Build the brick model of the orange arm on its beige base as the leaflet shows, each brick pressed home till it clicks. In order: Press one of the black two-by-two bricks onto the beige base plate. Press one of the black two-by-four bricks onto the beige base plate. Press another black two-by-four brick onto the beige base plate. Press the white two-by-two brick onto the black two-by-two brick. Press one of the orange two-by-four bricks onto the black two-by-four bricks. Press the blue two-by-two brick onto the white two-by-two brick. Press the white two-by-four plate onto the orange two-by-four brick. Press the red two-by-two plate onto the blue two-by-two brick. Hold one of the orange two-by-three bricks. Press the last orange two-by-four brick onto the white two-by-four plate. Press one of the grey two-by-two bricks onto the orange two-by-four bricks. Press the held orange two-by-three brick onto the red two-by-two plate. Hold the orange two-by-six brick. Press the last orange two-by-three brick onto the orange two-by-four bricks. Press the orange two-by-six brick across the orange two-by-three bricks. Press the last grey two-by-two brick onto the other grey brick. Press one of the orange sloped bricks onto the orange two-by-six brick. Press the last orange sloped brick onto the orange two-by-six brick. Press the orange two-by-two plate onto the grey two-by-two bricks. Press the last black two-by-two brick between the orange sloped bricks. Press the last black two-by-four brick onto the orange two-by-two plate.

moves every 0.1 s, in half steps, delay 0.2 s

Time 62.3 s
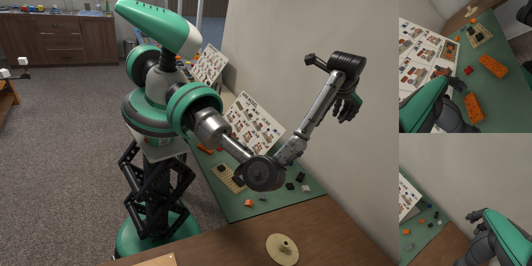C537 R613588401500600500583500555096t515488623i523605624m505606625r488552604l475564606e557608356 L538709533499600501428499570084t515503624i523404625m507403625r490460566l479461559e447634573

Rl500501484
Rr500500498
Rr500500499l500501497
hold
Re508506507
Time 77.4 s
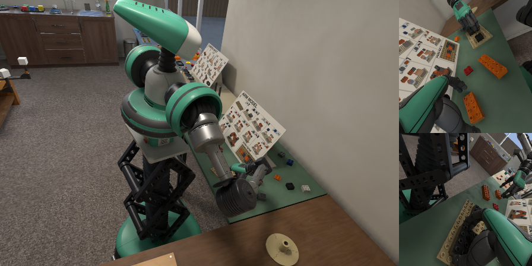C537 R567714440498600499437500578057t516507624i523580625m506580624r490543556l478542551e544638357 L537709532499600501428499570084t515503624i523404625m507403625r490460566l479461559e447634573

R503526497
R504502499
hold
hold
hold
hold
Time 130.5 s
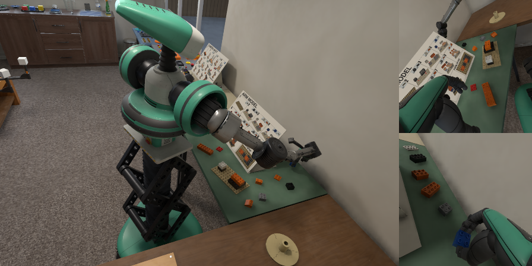C537 R654706471487599508553500585026t515525624i525564625m507566625r490542556l478542551e582635402 L520676514500600500408500539081t515501624i524406625m507406625r490459566l479461559e427626570

R446482432500484502500
R438480438500478502500
R427480444500474502500
R420482450500468502500
R412484453500464502500
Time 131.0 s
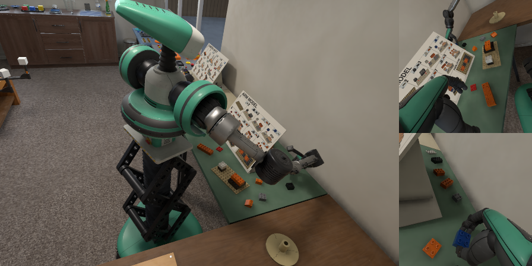C537 R639701453486599506538500592026t515525624i525564625m507566625r490542556l478542551e575626380 L520676514500600501408500539081t515501624i524406625m507406625r490459566l479461559e427626570

R409484456500464502500
R409484456501466504500
R413482455501466504500
R414486461500464502500
R414490469500464502500e487446488
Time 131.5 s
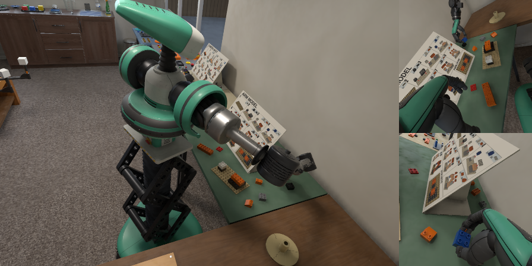C537 R614697441484599501507500600025t515525624i525564625m507566625r490542556l478542551e570606368 L520676514500600501408500539081t515501624i524406625m507406625r490459566l479461559e427626570

R411492484500466502500
R410488501500466502500
R412490517500466502500
R415494533500466502500
R418496546500468502500
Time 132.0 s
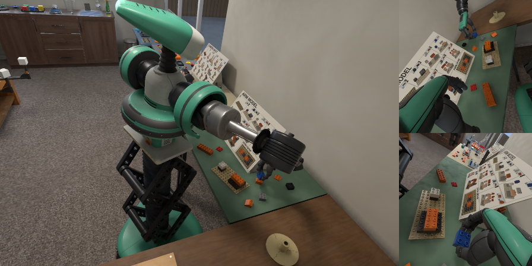C537 R593694438485599496478500598025t515525624i525564625m507566625r490542556l478542551e567595366 L520676514500600501408500539081t515501624i524406625m507406625r490459566l479461559e427627570

R418498554500468502500
R418500558500472500500
R423500560500476500500
R430502556500482500500
R437506550500486500500
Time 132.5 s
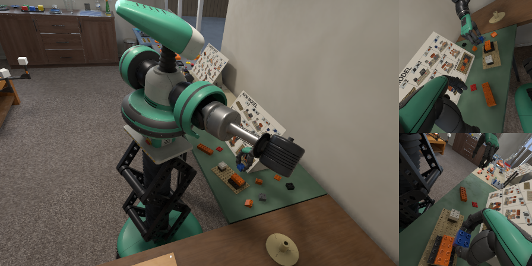C537 R568694453486599491450500586025t515525624i525564625m507566625r490542556l478542551e570605368 L520676514500600501408500539081t515501624i524406625m507406625r490459566l479461559e427627570

R447512540
R462518531
R476520520
R486520511
R493516504
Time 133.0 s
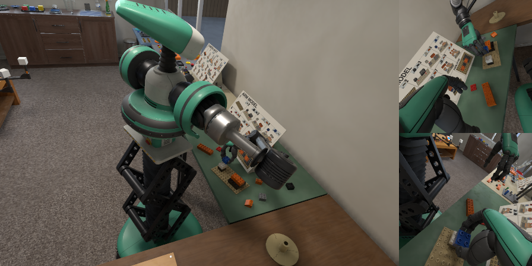C537 R556698463487599490444501583025t515525624i525564625m507566625r490542556l478542551e571620371 L520676514500600501408500539081t515501624i524406625m507406625r490459566l479461559e427627570

R498512498
R500508498502498500500
hold
R500500502500500500500
hold
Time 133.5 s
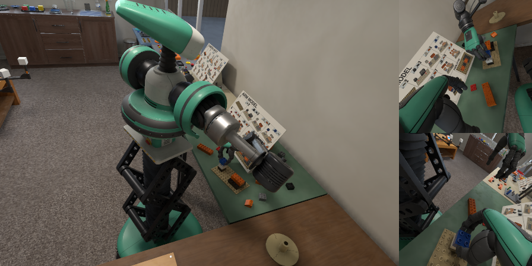C537 R555701463487599491444500583025t515525624i525564625m507566625r490542556l478542551e571622372 L520676514500600501408500539081t515501624i524406625m507406625r490459566l479461559e427627570

R500498500
hold
Rt505531489m498487495r500501500
hold
hold
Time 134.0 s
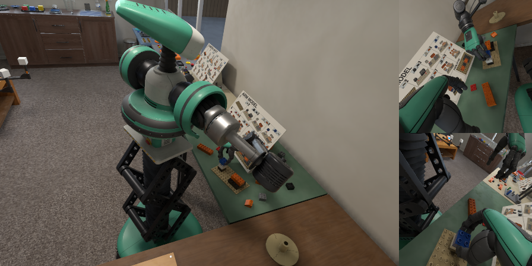C537 R555701463487599491444500583025t515525624i525564625m507566625r490542556l478542551e571622372 L520676514500600501408500539081t515501624i524406625m507406625r490459566l479461559e427627570

R500500500
R501504504498498502500
R499508506
R499508504498496502500
R499506504
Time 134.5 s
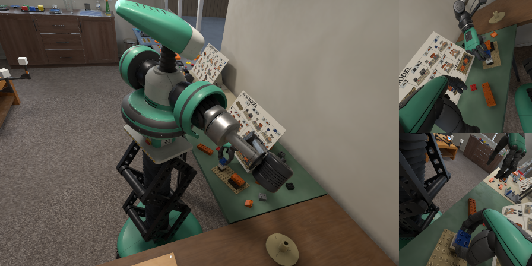C537 R555702464486598490443500582025t517524624i524565626m505565625r490543556l478542551e571625373 L520676514500600501408500539081t515501624i524406625m507406625r490459566l479461559e427627570

R500504502
R502504500
R502504500
R500504500t502531489m500488496
R500504500
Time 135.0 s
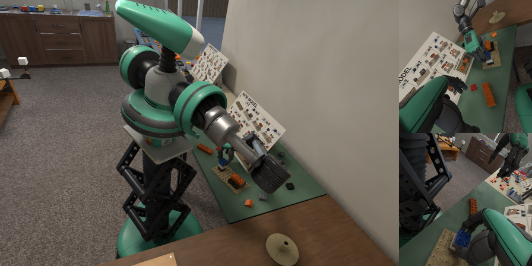C537 R555703464485598489442500581025t517524624i524565626m505565625r490543556l478542551e571627373 L520676514500600501408500539081t515501624i524406625m507406625r490459566l479461559e427627570

R500504500
R500504500
R500506502
R500508502
R500508502
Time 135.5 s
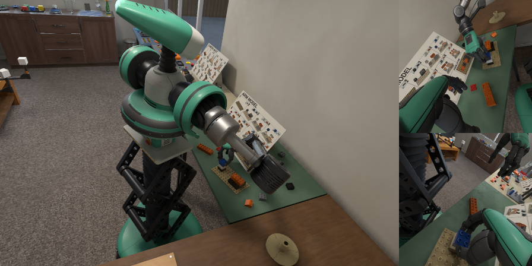C537 R555703464485598489442500581025t516524624i525564625m506565625r490543556l478542551e571627374 L520676514500600501408500539081t515501624i524406625m507406625r490459566l479461559e427627570

R500510500
hold
R500512500
hold
R500512500
R500514500
R500516500
Ri497485495m500488495
R502500500
hold
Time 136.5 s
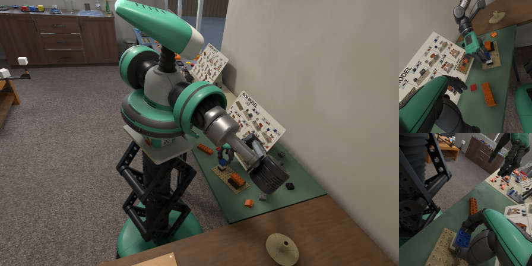C537 R555704465485598489442500581025t517524624i524564625m506564624r490543556l478542551e571628374 L520676514500600501408500539081t515501624i524406625m507406625r490459566l479461559e427627570

hold
hold
hold
hold
hold
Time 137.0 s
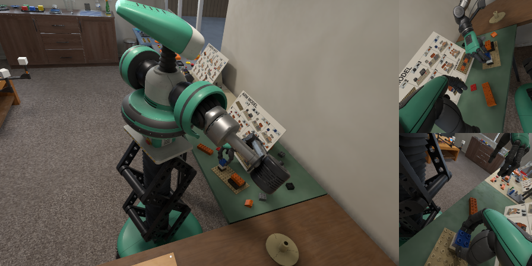C537 R555704465485598489442500581025t516524624i524564625m507565625r490543556l478542551e571627374 L520676514500600501408500539081t515501624i524406625m507406625r490459566l479461559e427627570

R500502498t503531489m499486494
hold
R500504500
R500506500
hold
R498506498
R498508498
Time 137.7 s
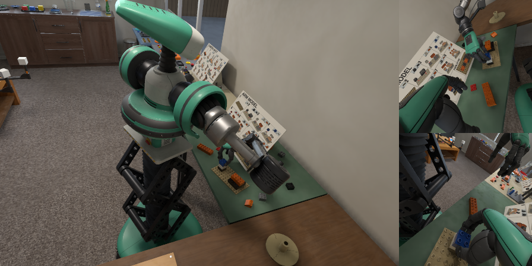C537 R555704465485598489442500581025t516524624i524564625m507565625r490543556l478542551e571628374 L520676514500600501408500539081t515501624i524406625m507406625r490459566l479461559e427627570

R500508498
R500510498
hold
R500510498
R500510498
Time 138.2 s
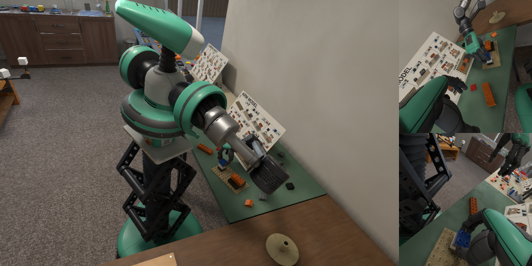C537 R555704465485598489442500581025t516524624i524564625m507565625r490543556l478542551e571628374 L520676514500600501408500539081t515501624i524406625m507406625r490459566l479461559e427627570

hold
R498510498
R498512498
hold
R498514498
hold
R500516498
hold
R499518496
hold
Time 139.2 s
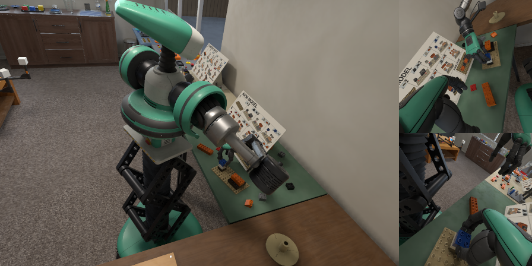C537 R555705465485598490442500581025t516523624i524564625m507564624r490543556l478542551e570628374 L520676514500600501408500539081t515501624i524406625m507406625r490459566l479461559e427627570

R499520496
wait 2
R500516498
R500510498
R499506496
R499504496
hold
R500504498
hold
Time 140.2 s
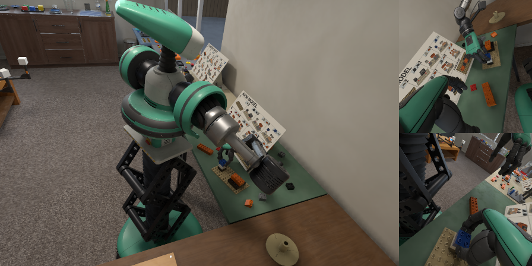C537 R555705465485598489442500581025t516524624i524564625m507565624r490543556l478542551e571628374 L520676514500600501408500539081t515501624i524406625m507406625r490459566l479461559e427627570

hold
R500500500
hold
L502500500
hold
R500500500
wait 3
Rt502522494i498489497m499491497
Rt500507499i499497499m500497499
Rt500499500i500501500m500501500
Rt500499500i500501500m500501500
Rt500499500i500502500m500502500
Rt500498500i500502500m500502500
